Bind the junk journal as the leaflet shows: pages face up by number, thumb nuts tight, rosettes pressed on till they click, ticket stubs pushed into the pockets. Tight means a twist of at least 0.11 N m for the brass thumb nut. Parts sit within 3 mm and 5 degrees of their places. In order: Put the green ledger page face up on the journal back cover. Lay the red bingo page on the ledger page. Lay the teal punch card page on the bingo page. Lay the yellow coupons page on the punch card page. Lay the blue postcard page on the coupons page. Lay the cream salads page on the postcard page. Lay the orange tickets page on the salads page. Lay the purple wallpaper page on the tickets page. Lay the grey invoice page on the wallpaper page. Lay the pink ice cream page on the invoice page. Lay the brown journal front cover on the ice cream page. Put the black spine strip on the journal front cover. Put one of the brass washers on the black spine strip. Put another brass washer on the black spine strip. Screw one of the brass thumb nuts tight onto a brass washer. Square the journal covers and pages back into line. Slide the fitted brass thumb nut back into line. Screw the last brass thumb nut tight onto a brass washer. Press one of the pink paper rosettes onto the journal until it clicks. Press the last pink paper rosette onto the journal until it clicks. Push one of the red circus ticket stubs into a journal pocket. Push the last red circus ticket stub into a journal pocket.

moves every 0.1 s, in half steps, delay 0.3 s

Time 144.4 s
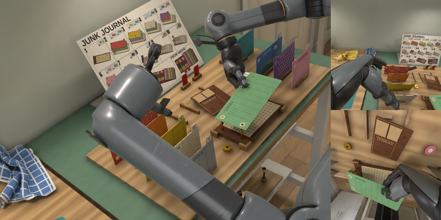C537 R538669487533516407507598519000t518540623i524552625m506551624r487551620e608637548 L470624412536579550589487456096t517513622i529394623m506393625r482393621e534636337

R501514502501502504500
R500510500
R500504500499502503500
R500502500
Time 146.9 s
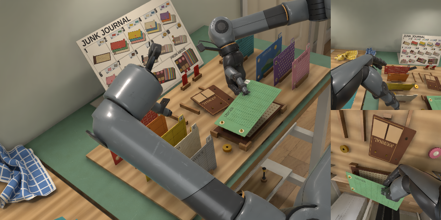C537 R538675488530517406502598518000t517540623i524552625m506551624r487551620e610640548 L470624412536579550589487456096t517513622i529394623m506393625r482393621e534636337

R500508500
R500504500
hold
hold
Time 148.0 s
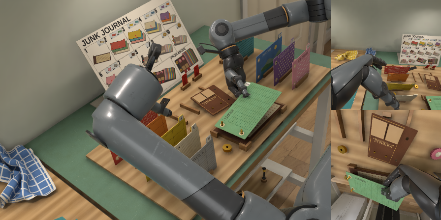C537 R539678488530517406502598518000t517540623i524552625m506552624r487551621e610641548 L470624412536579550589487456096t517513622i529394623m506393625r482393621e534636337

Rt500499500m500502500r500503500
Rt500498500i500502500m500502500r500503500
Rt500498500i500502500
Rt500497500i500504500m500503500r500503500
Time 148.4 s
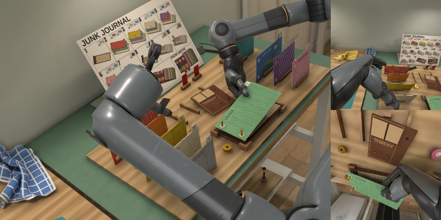C537 R539677488530517406502598518001t517537623i524555625m506554624r487553621e610641548 L470624412536579550589487456096t517513622i529394623m506393625r482393621e534636337

R499500503i500504500m500504500r500505500
R499500506i500504500m500504500
R498498511t500498500r500504500
R495496518m500502501
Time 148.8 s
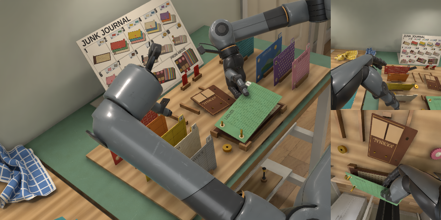C537 R539677488530517406502598518006t517535623i524557625m506557624r487556621e610641548 L470624412536579550589487456096t517513622i529394623m506393625r482393621e534636337

R493494522
R493494525
R491494526t500500501
R491494526
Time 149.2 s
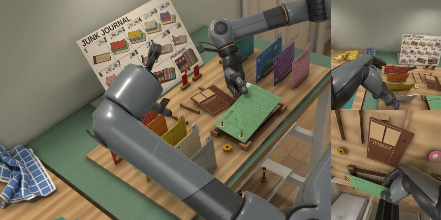C537 R538677491530517406502598518011t517533623i525561625m506560625r486561621e610640548 L470624412536579550589487456096t517513622i529394623m506393625r482393621e534636337

R491494526
R491494526
R493494525
R493496522
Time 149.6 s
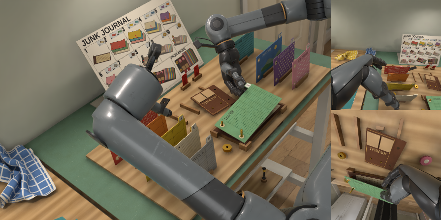C537 R536676496530517406502598518011t517533624i525561625m506561625r486561621e609639548 L470624412536579550589487456096t517513622i529394623m506393625r482393621e534636337

R494496516
R497498509
hold
hold
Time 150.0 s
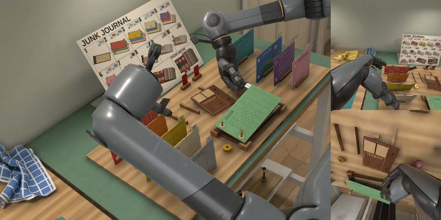C537 R534675501530517406502598518011t517533624i525561625m506561625r486561621e607638548 L470624412536579550589487456096t517513622i529394623m506393625r482393621e534636337

hold
R500494500501500502500
R500486500504500502500t500498500i500502500m500502500r500501500
R498472501507500507500
R497460502508500512500r500502500
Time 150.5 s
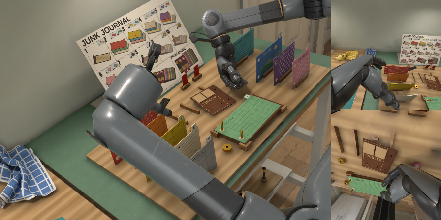C537 R534674502530517406502598518011t517533624i525561625m506561625r486561621e607637548 L470624412536579550589487456096t517513622i529394623m506393625r482393621e534636337

R494448502510498515500t500498500i500502500m500502500r500503500
R490442500514498517500
R478446493517498522500t500497500i500503500m500503500r500503500
R467456487519496524500t500498500i500502500m500501500r500501500
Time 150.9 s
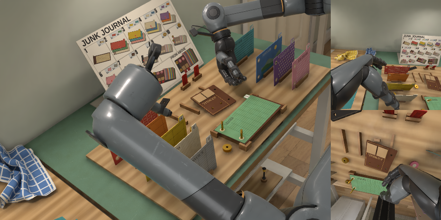C537 R533668503529524407496597524015t517531624i525562625m506563625r486563621e609633550 L470624412536579550589487456096t517513622i529394623m506393625r482393621e534636337

R454468478520496525500t500498500i500502500m500502500r500502500
R443480474520498525500
R435488469521498527500t500498500i500502500m500502500
R431492470522498529500r500501500
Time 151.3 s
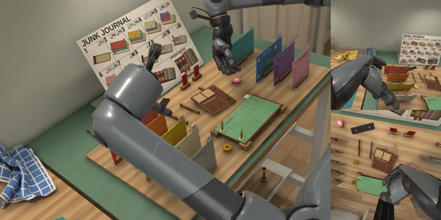C537 R527658501526540412480591536020t517528624i525565625m506565625r486566621e606626549 L471624412536579550589487456096t517513622i529394623m506393625r482393621e534636337

R431492470522498529500
R431492467522498529500t500499500i500501500m500501500r500501500
R431494467522498529500t500499500
R431496467522498529500t500498500i500501500m500501500r500502500
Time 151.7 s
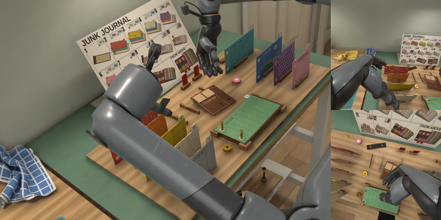C537 R512656495518558421461578549024t517527624i525567625m506567625r486567621e597622545 L470624412536579550589487456096t517513622i529394623m506393625r482393621e534636337

R431496467522498529500r500501500
R431494467522498529500i500501500m500501500r500501500
R433496466522498529500i500501500r500501500
R434496468523498530500t500499500i500501500m500502500
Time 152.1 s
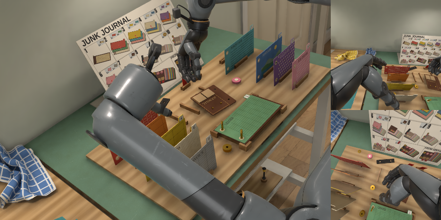C537 R497655488506573432446560559026t516525624i525568625m506568625r485569621e588618538 L470624412536579550589487456096t517513622i529394623m506393625r482393621e534636337

R432496469523498530500i500501500
R432496469522498529500i500501500r500501500
R438500470521498527500
R444506471517498525500
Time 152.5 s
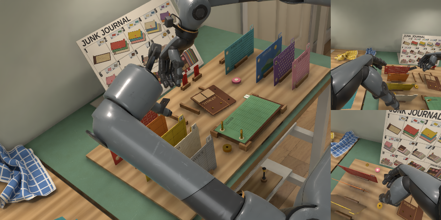C537 R481654482491583445434536566028t516524624i526569625m506569625r485570621e581614530 L470624412536579550589487456096t517513622i529394623m506393625r482393621e534636337

R454514478514498520500
R467522484510500515500i500499500m500499500r500499500
R479530488507500510500
R486534490t500502500r500498500
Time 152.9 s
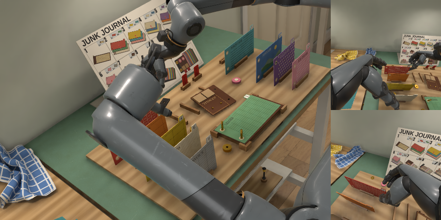C537 R466655475475587458427512567029t516524624i526570625m506570625r485570621e575612522 L470624412536579550589487456096t517513622i529394623m506393625r482393621e534636337

R490536492t500501500i500499500m500499500
R493536490t500502500i500498500m500498500r500498500
R493532490t501504499m500498499
R494528487t500502500
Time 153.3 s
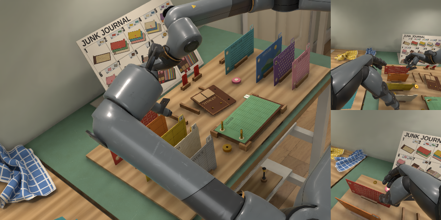C537 R463661473472587460427507568028t516525624i526569625m506569625r485569621e573615518 L470624412536579550589487456096t517513622i529394623m506393625r482393621e534636337

R493522490i500499500m500499500r500499500
R494518492
R497512495
R498506497
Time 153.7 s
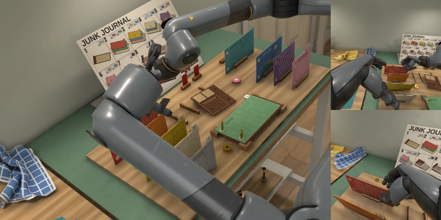C537 R461667471472587460427507568023t517528623i525567625m506567624r486567621e571618515 L470624412536579550589487456096t517513622i529394623m506393625r482393621e534636337

hold
hold
Rt500503500i500497500m500497500r500498500
Rt500506500i500495500m500494500r500496500
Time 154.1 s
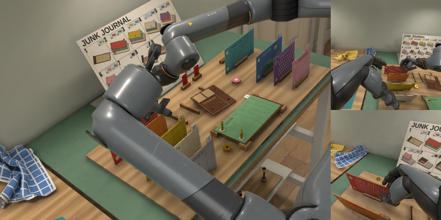C537 R460670470472587460427507568023t517527624i525567625m506567625r486567621e571619514 L470624412536579550589487456096t517513622i529394623m506393625r482393621e534636337

Rr500496500
Rt500505500i500495500m500494500r500496500
Rt500505500i500495500m500494500r500496500
Rt500505500i500495500m500494500r500496500
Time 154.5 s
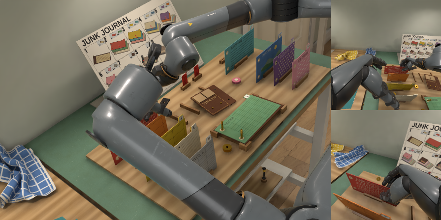C537 R460670470472587460427507568013t517532624i525562625m506561625r486563621e571618514 L470624412536579550589487456096t517513622i529394623m506393625r482393621e534636337

Rt500505500i499495500m500494500r500496500
Rt500505500i499495500m500494500r500496500
Rt500505500i499494500r500496500
Rt502514495i499493497m500496498r501492500
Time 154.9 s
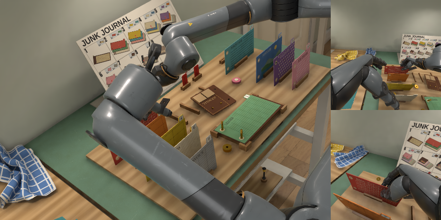C537 R460670470472587460427507568002t517537624i524557625m506555625r486559621e571618514 L470624412536579550589487456096t517513622i529394623m506393625r482393621e534636337

Rt504528486i499486493m500492495
R500502500t506538477i498480488m500488492
Rr501493497
Rt507537479i498479490m500487493r501492496
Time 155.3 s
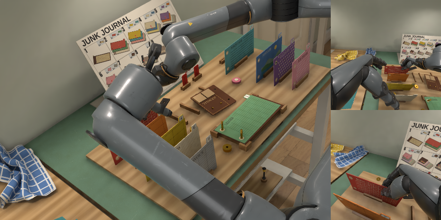C537 R460670470472587461427507568000t517540624i524553624m506553625r487553622e571618514 L470624412536579550589487456096t517513622i529394623m506393625r482393621e534636337

R501496502
R501494502
R501486502i498480489
R501474502
R501462502
R500452500
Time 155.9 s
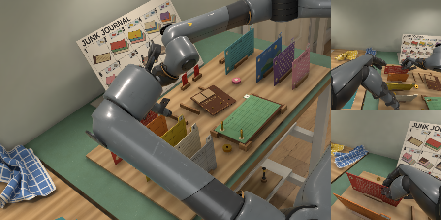C537 R460669470472587461427507567000t516541623i524552624m506553625r487553622e571618514 L470624412536579550589487456096t517513622i529394623m506393625r482393621e534636337

R500444500
R501436502
R504432502
R507432507498500497500
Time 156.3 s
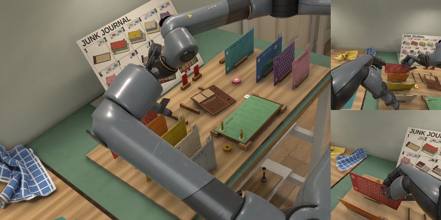C537 R460661470472587460427507568000t517541623i524553624m506552624r487551621e571614514 L470624412536579550589487456096t517513622i529394623m506393625r482393621e534636337

R516438516494502492500
R524448527491502487500
R532462539486502483500
R538474549483502478500
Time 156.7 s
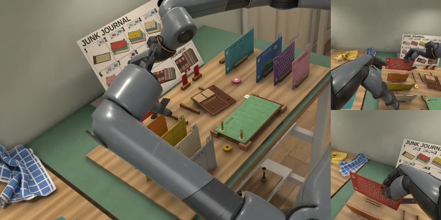C537 R461646471473587460427509568000t517541623i524554624m506552624r487551621e572607515 L470624412536579550589487456096t517513622i529394623m506393625r482393621e534636337

R546484549480502475500
R549490547480502475500
R555496538479502473500
R559504530478502471500
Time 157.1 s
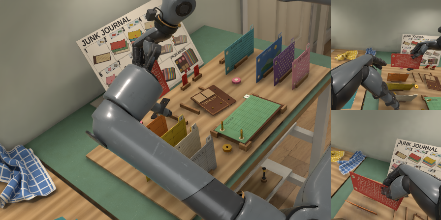C537 R469639479484585451431526567000t517541623i524554624m506552624r487551621e576606522 L470624412536579550589487456096t517513622i529394623m506393625r482393621e534636337

R562512520478502471500
R565516514478504471500
R569520509477504470500
R569522506477502470500
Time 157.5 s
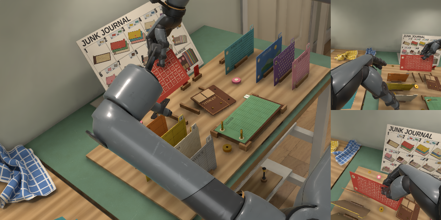C537 R482638486499578438440549563000t517542623i524554624m506552624r487551621e581609529 L470624412536579550589487456096t517513622i529394623m506393625r482393621e534636337

R567524505477502470500
R568524507477502470500
R569524506477502470500
R569524506477502470500
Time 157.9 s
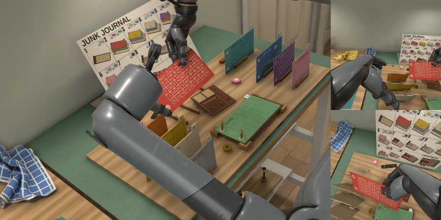C537 R497642487512565425454570554000t517542623i524554624m506552624r487551621e586615536 L470624412536579550589487456096t517513622i529394623m506393625r482393621e534636337

R569524506477504470500
R569524506477504470500
R569524506478502471500
R569526506478502471500
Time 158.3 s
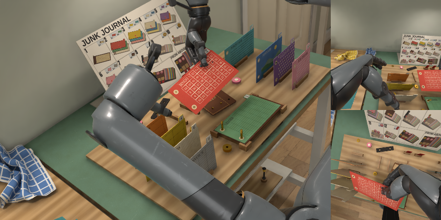C537 R512646488523548415472587541000t517542623i524554624m506552624r487550620e593622542 L470624412536579550589487456096t517513622i529394623m506393625r482393621e534636337

R563530503480502475500
R555536499484500477500
R541542496489500484500
R530546494492500488500
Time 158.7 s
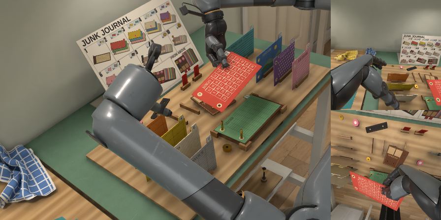C537 R528650489528528408492596527000t517542623i524554624m506552624r487550620e602631547 L470624412536579550589487456096t517513622i529394623m506393625r482393621e534636337

R520550494
R514552493
R508548494
R505540494
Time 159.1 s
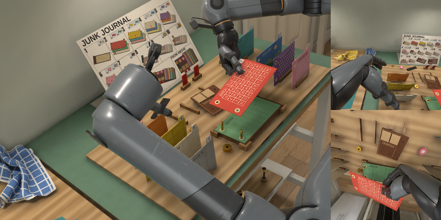C537 R536659488531518406502598519000t517542623i524554624m506552624r487550620e607637548 L470624412536579550589487456096t517513622i529394623m506393625r482393621e534636337

R502528496
R502520499
R503512501
hold
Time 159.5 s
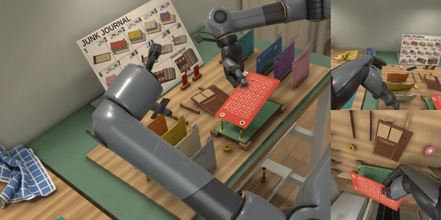C537 R538669487531518406503598519000t517542623i524554624m506552624r487550620e609641547 L470624412536579550589487456096t517513622i529394623m506393625r482393621e534636337

R500500500
hold
hold
R500500500
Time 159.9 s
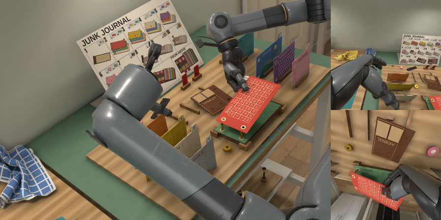C537 R538671487531518407503598520000t517542623i524554624m506552624r487550620e609641547 L470624412536579550589487456096t517513622i529394623m506393625r482393621e534636337

hold
R500502500498502501500
R499502498
R497502499497500502500
R496504498497500502500
R498506497498502501500
R499504498498502501500
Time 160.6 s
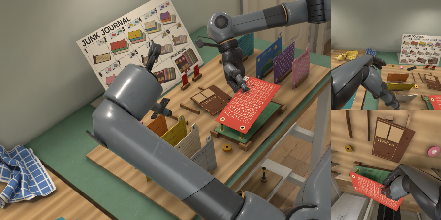C537 R538671487530517406502598519000t517542623i524554624m506552624r487550620e609642547 L470624412536579550589487456096t517513622i529394623m506393625r482393621e534636337

hold
hold
hold
hold
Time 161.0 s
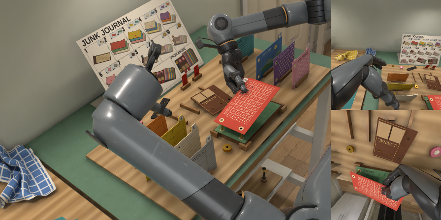C537 R537672486529516406501599517000t517542623i524554624m506552624r487550620e610643547 L470624412536579550589487456096t517513622i529394623m506393625r482393621e534636337

hold
R502502499
R502504499
R500506500
R500508500
R500508500
R500508500t507535480i498478489
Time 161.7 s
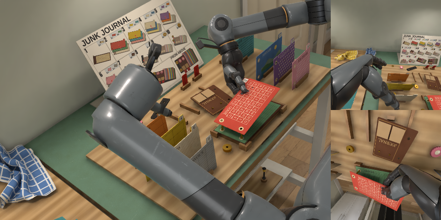C537 R537673486529516406501599517000t517542623i524554624m506552624r487550620e610643547 L470624412536579550589487456096t517513622i529394623m506393625r482393621e534636337

R500508500
R500508500
R500508500
R500506500
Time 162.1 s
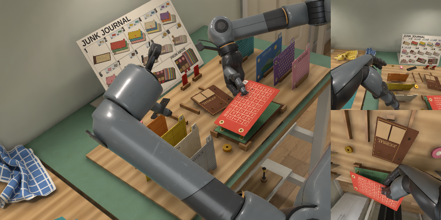C537 R537675486529516406501599517000t517542623i524554624m506552624r487550620e610644547 L470624412536579550589487456096t517513622i529394623m506393625r482393621e534636337

R500504500
hold
hold
hold
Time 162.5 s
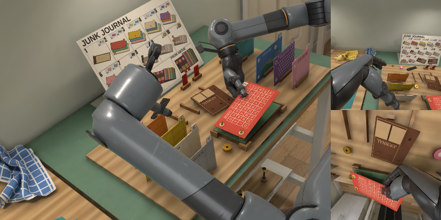C537 R537676486529516406501599517000t517542623i524554625m506552624r487550620e610644546 L470624412536579550589487456096t517513622i529394623m506393625r482393621e534636337

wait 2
Rt503519492i499488495m500494497r500497499
Rt499500500i500499500m500499500r500499500
Rt500499500i500501500m500501500r500501500
Rt500499500i500502500m500502500r500502500
Rt500499499i500502499m500503499r500503500
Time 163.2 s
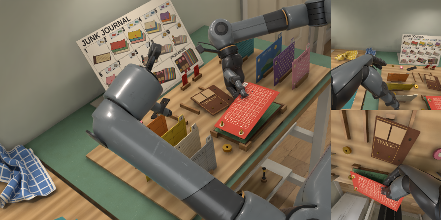C537 R537676486529516406501599517000t517541623i524554625m506552624r487550620e610644546 L470624412536579550589487456096t517513622i529394623m506393625r482393621e534636337

Rt500498500i500503500m500503500r500504500
Rt500498500i500503500
Ri500502500
Rt500497500i500502500m500504500r500505500
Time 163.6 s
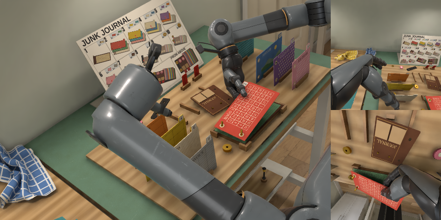C537 R537676486529516406501599517001t517538623i524557624m506555624r487552620e610644546 L470624412536579550589487456096t517513622i529394623m506393625r482393621e534636337

R501500502t500497500r500505500
R498498508t500497500i500502500m500504500r500505500
R496496515t500498500i500501500
R494494519
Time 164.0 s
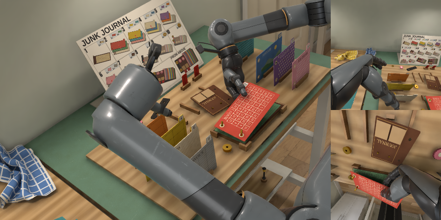C537 R537676486529516406501599517007t517536623i525559625m506558625r487557620e610644546 L470624412536579550589487456096t517513622i529394623m506393625r482393621e534636337

R491494523
R491494526
R492494527
R492496527
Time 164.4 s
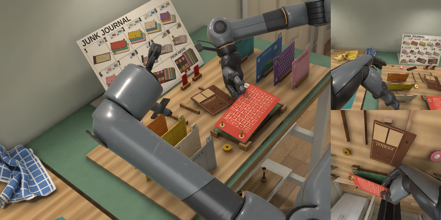C537 R536675490529516406501599517011t517533623i525561625m506561625r486560620e609643547 L470624412536579550589487456096t517513622i529394623m506393625r482393621e534636337

R492496527
R493494525
R491494523
R494496519
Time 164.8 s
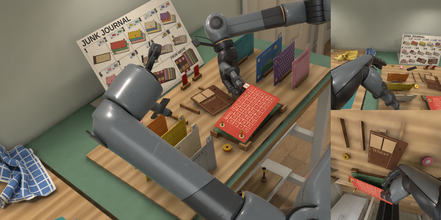C537 R534674496529516406501599517011t517533623i525561625m506561625r486561620e608642547 L470624412536579550589487456096t517513622i529394623m506393625r482393621e534636337

R498498511
R499498506
hold
hold
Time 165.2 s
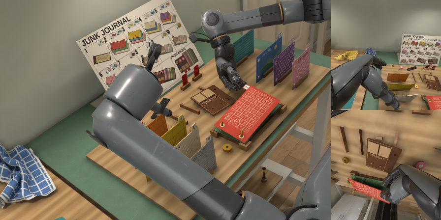C537 R532673500529516406501599517011t517533623i525561625m506561625r486561620e607641547 L470624412536579550589487456096t517513622i529394623m506393625r482393621e534636337

R500500500
hold
R500498500t500499500r500501500
R500492500502498503500
R500480500505498507500t500498500i500502500m500501500r500502500
R499466503508500509500
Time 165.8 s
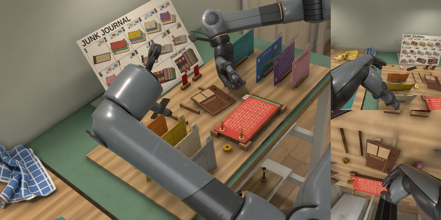C537 R532673501529516406501599517011t517533623i525561625m506561625r486561620e607640547 L470624412536579550589487456096t517513622i529394623m506393625r482393621e534636337

R501452504511500512500t500497500i500503500m500503500r500503500
R500440507514498517500
R503442515517496522500t500497500i500503500m500503500r500503500
R509450528519496524500
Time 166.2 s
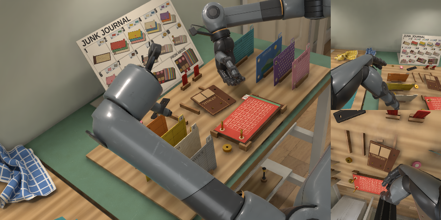C537 R532667501528523407494597522015t517531623i525563625m506562625r486563620e608637548 L470624412536579550589487456096t517513622i529394623m506393625r482393621e534636337

R514462541520498525500t500498500i500502500m500502500r500502500
R520476554521498524500
R524486563523498526500t500498500i500501500m500502500r500501500
R525492568522496529500m500501500
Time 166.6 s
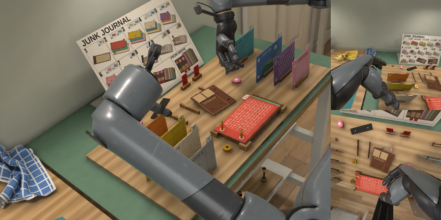C537 R533656507525541412477591536021t516528623i525566625m506565625r486566621e614629553 L470624412536579550589487456096t517513622i529394623m506393625r482393621e534636337

R527494568522496529500i500501500m500501500r500501500
R528494568523498526500
R528496568523498526500t500499500i500501500m500501500r500501500
R529496567524496527500i500501500
